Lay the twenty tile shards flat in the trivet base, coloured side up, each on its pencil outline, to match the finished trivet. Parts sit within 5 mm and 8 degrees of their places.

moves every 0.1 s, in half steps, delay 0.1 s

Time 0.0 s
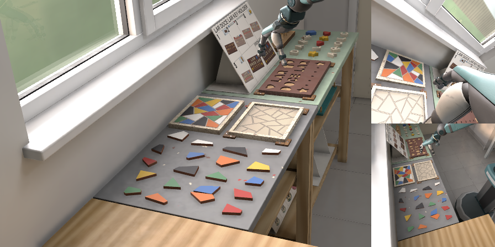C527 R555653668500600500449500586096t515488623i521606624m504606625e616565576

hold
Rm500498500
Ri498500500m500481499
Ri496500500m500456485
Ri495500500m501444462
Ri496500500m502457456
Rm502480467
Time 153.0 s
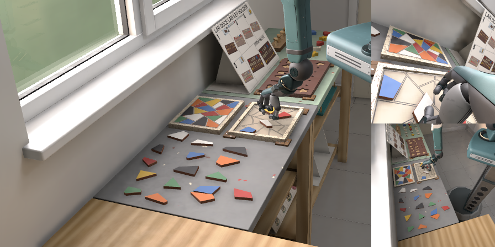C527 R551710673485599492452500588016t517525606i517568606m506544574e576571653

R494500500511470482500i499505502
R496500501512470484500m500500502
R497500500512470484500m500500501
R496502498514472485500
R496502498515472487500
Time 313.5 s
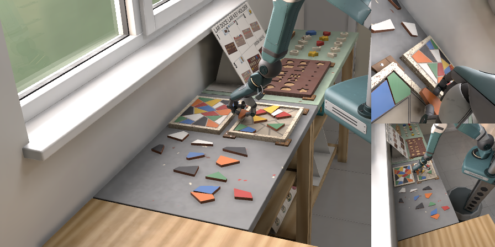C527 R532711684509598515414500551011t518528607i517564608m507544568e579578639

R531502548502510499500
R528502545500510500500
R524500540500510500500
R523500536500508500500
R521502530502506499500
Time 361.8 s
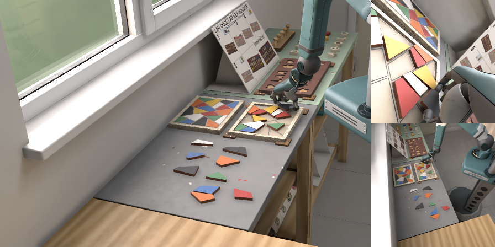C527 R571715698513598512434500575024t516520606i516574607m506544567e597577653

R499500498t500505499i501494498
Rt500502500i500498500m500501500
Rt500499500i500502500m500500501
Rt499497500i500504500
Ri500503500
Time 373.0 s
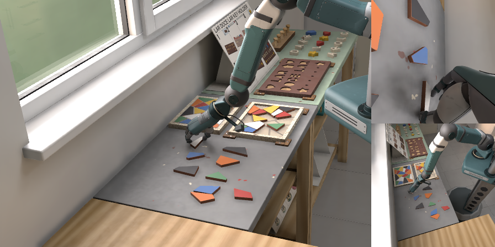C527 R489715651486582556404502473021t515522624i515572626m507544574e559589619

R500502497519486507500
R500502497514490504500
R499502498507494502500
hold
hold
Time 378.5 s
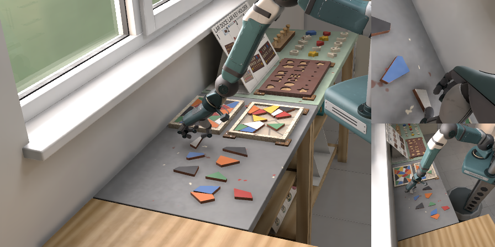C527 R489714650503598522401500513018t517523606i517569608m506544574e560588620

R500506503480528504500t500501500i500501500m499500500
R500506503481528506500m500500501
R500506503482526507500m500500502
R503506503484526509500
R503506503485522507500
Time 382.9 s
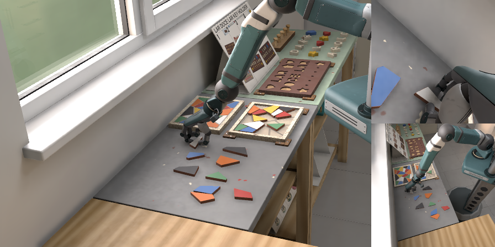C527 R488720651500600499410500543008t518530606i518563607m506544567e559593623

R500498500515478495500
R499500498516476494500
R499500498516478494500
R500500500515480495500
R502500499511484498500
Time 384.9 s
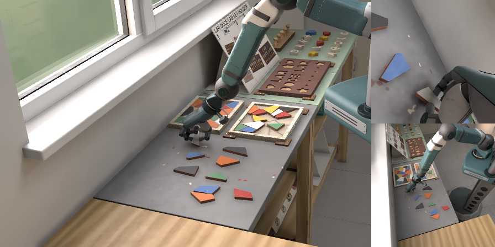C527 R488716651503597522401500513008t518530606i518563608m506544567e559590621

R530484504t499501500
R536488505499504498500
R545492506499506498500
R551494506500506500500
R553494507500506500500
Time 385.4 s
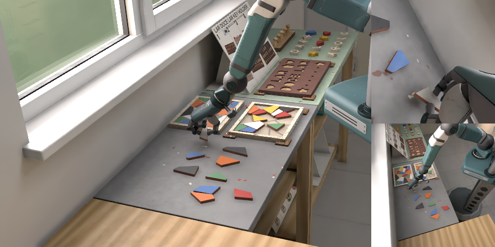C527 R497712652504598522401500516008t518530607i518563608m506544567e563583622

R558496508500506500500
R562498510500506500500
R563498509500506497500
R563498509499508498500
R564498510500508500500
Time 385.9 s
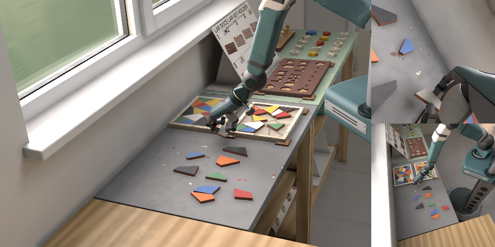C527 R513711654505597522402500522008t517530607i518563608m506544567e568577624

R564498510500508500500
R564500510499510498500
R566500512499510498500
R564500510500510500500
R564500510500510500500
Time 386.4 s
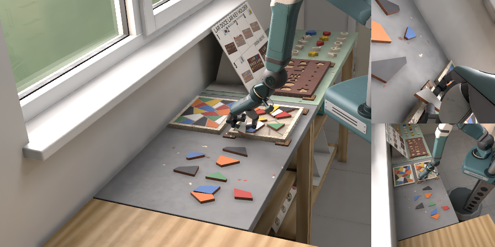C527 R530711656507598521405500530008t517530607i518563608m506544567e574573628

R564502510500510497500
R563502509500510497500
R560502509500512500500
R556500510500512500500
R553500509500510500500
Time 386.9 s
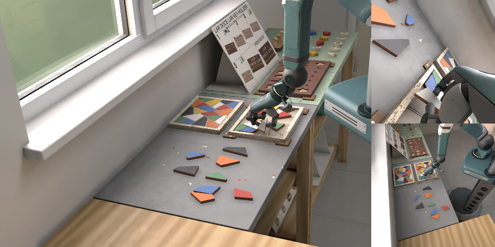C527 R547711658509598520408500540008t517530607i518563608m506544567e579571633

R549500508502510499500
R542502506500508500500
R538502507500508500500
R534504505499508498500
R528504505
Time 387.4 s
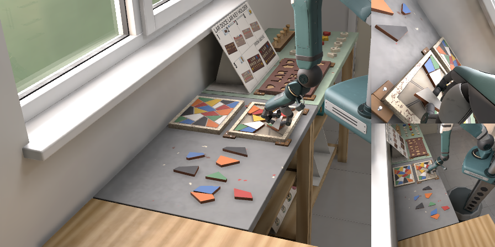C527 R559711659511598519412500548008t517530607i518563608m506544567e583571637

R521506503502504499500
R513508502
R505506503
R501502502
hold
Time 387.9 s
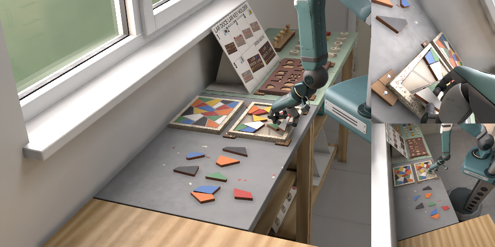C527 R564713660512597519414500551008t517530607i518563608m506544567e584573640

hold
R500502500498504501500
R499506498497508505500
R499508498497510508500
R499508498
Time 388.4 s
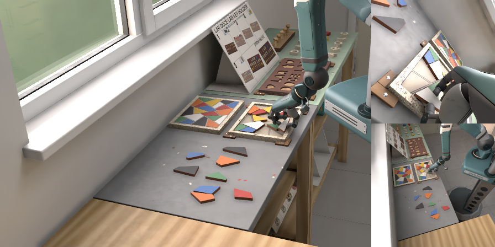C527 R564714660510598517416499554008t517530607i518563608m506544567e584573640

R500506500
hold
hold
R500498500
Rt500503498
Rt500501500i500499500
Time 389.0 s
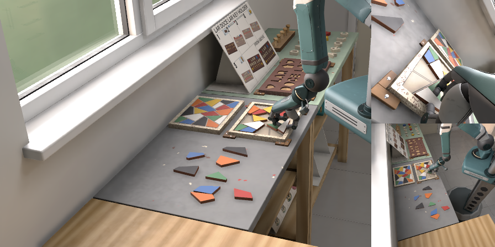C527 R564715660509598517417498555008t517530607i518563608m506544567e583575641

Rt500499500i500501500
Rt500496501i500503500
Rt499494500i499505499
Rt499491500i499509499m500500503
Rt499494500i499507500m500500505
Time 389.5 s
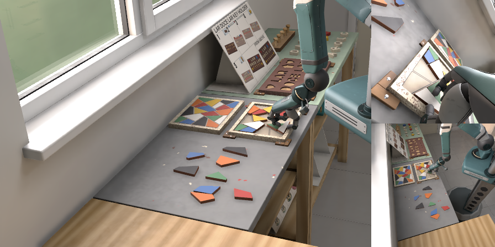C527 R564715660509598517417498555012t517527607i518566608m506544567e583575641

Rt500497499m500500506
Ri500501500
Rm500500503
R500498500t500501500
R500492500
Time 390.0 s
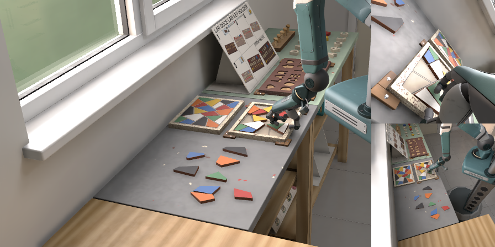C527 R564715660509598517417498555021t517521606i517572607m506543573e583575641

R500486500
R502478499
R502472499
R500472500
R500476500
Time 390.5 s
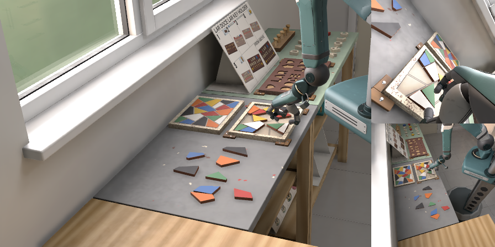C527 R564709660509598517417498555021t517522606i517572607m506543574e585570638

R500482500
R498490501
hold
hold
hold
Rt500499501i500501502
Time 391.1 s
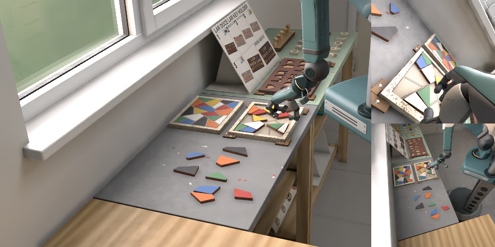C527 R563706660509598516417498555021t517522606i517572607m506543574e588566636

Rt501495509i499507511
Rt501484516i498520517
Rt499472516i498527514
Rt500473508i500522506
Rt499481501
Rt498491498i501506499
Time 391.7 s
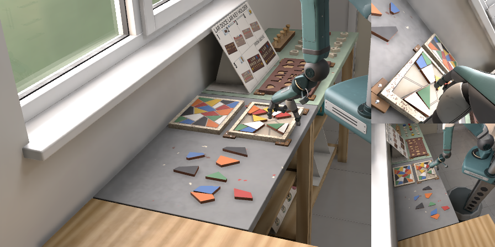C527 R563706660509598516417498555064t517494624i515602625m506543574e588566636

hold
hold
hold
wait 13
R490496495498498501500t501518502i500488502
R477492491498498504500
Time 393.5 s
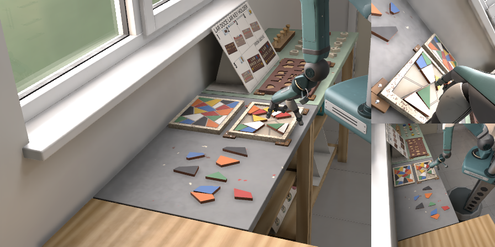C527 R563706660509598516417498555071t515488623i515606624m506543574e588566636

R461494486495502510500t500516501i500488501
R448496479491506514500t500511500i500489500
R437498473487510519500t500512500i500489500
R428498469486514523500t500514500i500489500
R424500468483514523500t500512500i500489500
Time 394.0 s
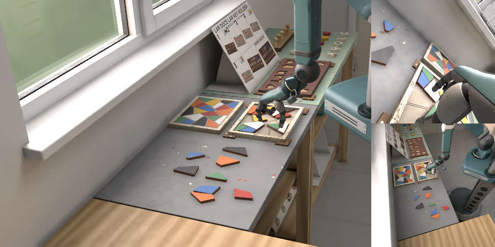C527 R550705654497600509420492560037t516512625i515585626m506543574e583566632

R424500468481514524500i500489500
R424500468480514523500t500501500i500494500
R426502466480514523500t500501500i500494500
R426502466480514523500t500503499i500495499
R426500469477516522500t501513497i501486497m500500498
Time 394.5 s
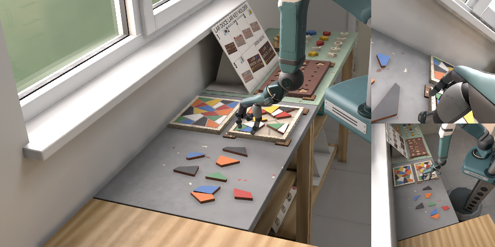C527 R528705646476597493431489572022t515521625i516573626m506543574e575570626

R428502469476516521500t500504499i500495499m499500500
R428504469477514520500t500509498i501490498m500500498
R431506470477514520500t499494502i499507502m500500501
R433506471477514520500m500500501
R433504471476514518500
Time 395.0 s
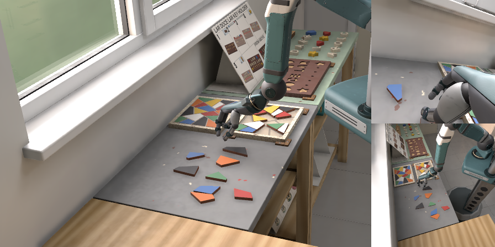C527 R508706637456587477444494583012t515528624i516566625m506543573e567577620

R435508471478512517500t500497500
R442514473481510514500
R450518479485506510500
R468524488492502507500
R488526495
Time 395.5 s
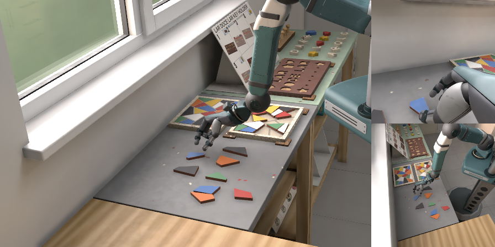C527 R492709630444576467452503588019t515523624i515571626m506543574e560585616

R497516500
hold
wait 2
R500500500
R500502500
R501506502
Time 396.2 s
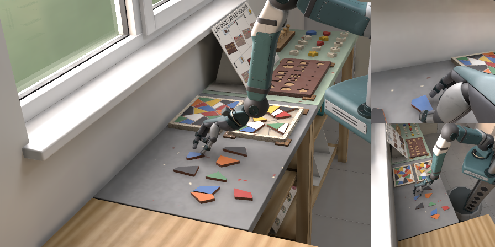C527 R491712630443575467452502588019t515523624i515571626m506543574e558589616

R501510502
R501512502
R500510500
R500506500
R500504500502498496500
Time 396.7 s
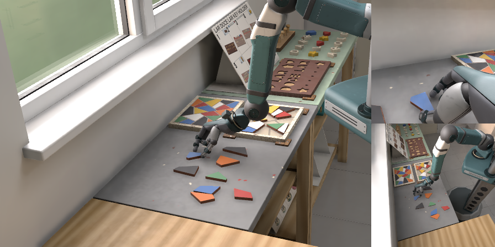C527 R491715630443575467452502588019t515523624i515571626m506543574e557591616

R498500501505494490500
R495498504508488485500
R494496505513484481500
R494496505514482480500
R494496505514480480500
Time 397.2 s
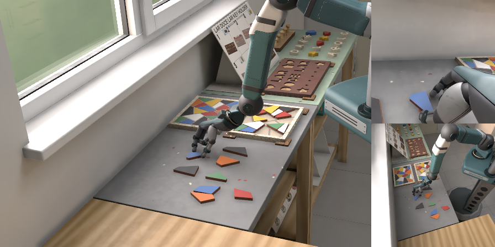C527 R490715631456584468444502583019t515523624i515571626m506543574e558589616

R491496505516478481500
R491498505516478481500
R491498505517478483500
R491498505515476484500
R491498505517476486500
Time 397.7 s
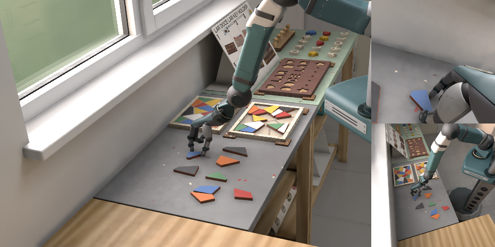C527 R489715632478594475428502570019t515523624i515571626m506543574e559586616

R491498505516474488500
R490498504516474488500
R491500502516474488500
R490500501516474491500
R490500501518474493500
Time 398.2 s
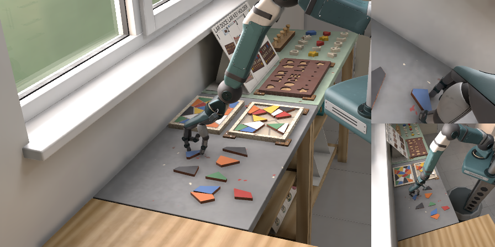C527 R487715634494599487414501551019t515523624i515571626m506543574e559586615

R491500502518474493500
R491500502518474493500
R490500501519474494500
R492500499517474496500
R492498499517474496500
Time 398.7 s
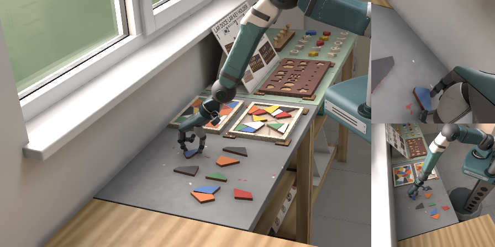C527 R485715635501600503404501528019t515523624i515571626m506543574e558588614

R490500498517474496500
R492500497517472496500
R492500497519472497500
R492500497520474499500
R492500497518474500500
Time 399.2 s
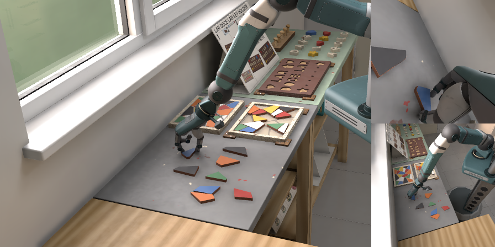C527 R482715635502598521400502503019t515523624i515571626m506543574e557589613

R493500498520474501500
R495500497521474503500
R495500494521476503500
R495500494521476503500
R496502495522476504500
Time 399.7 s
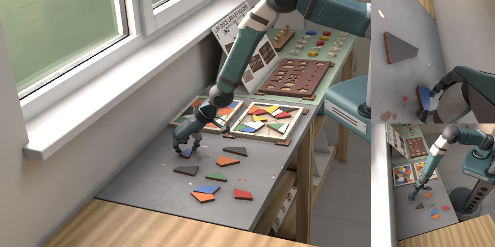C527 R480715635493592539402502479019t515523624i515571626m506543574e556589611

R498502494522478507500
R498502494521480509500
R498502494521480509500
R500502494518484506500
R500502494512488505500
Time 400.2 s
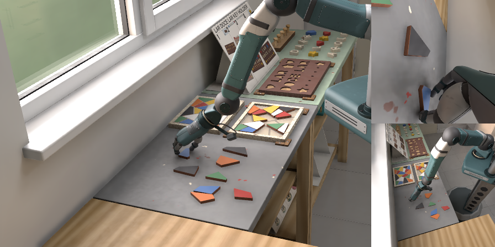C527 R479715634478581554408502460019t515523624i515571626m506543574e555591610

R500500497508494503500
hold
R500500500
R500500500500500500500
hold
R502496499
R502492499
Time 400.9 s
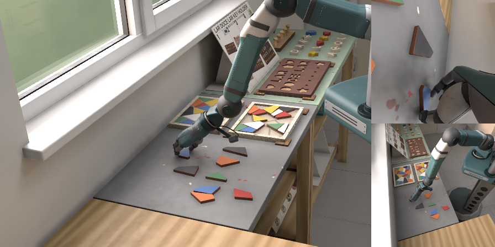C527 R479715633475578557410503456019t515523624i515571626m506543574e554592609

R500486500
R500482500
R500486500
hold
hold
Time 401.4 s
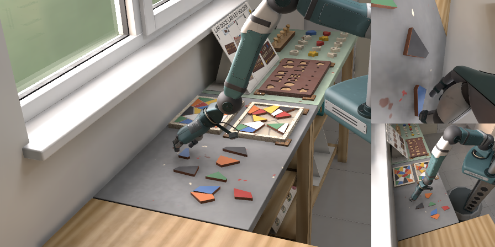C527 R479712633474578557410502456019t515523624i515571626m506543574e556589609

hold
Rt500499500i500502500
Rt500492501i499510501
Rt500479502i499522501
Rt500473500i500529498
Rt500473498i501523497
Ri501514497
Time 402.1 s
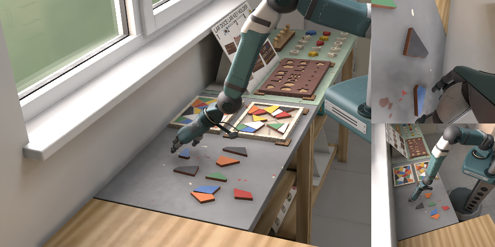C527 R479712633474578557410503456047t515505626i514591627m506543574e556589609

Rt500491498
hold
hold
R500498500495504497500t500511501i500489501
R498498501488510495500
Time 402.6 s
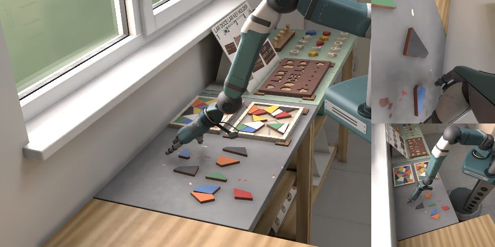C527 R479712633475578557410503457071t515488623i515605624m506543574e556589609

R497498503482516494500t500513500i500487500
R497500503478520493500t500509497i500487490
R497502503475522493500t500511490i500486484
R498504504476524494500t501513483i501488484
R500504503476524494500i501490490
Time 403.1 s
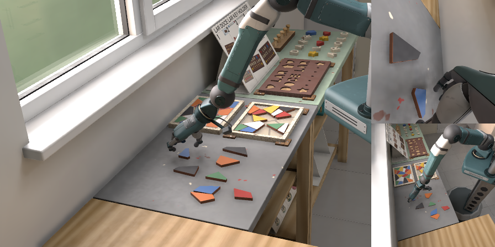C527 R479712633489589544404502472038t515508619i515580613m506543574e556588610

R498504501476526497500t501510491i501497497
R500506503477526498500t500504496i501496499
R500506503477526498500t500504499i500498500
R500508503479528500500t500500499
R498508504479528500500t500505499i501494498m500500498
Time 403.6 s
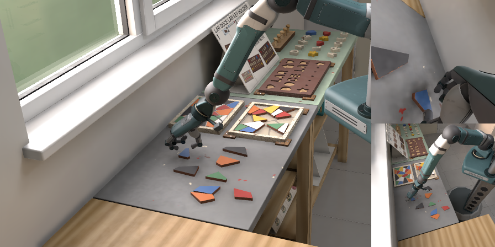C527 R479714633500597525400501497024t516519607i517573607m506543574e556589611

R500508503480528501500t500501500i500498500m500501500
R500506503481526503500t500505499i501495499m500500498
R500506503484522503500t500499500i499503501m500500501
R501506502490516504500
R501504502494508502500
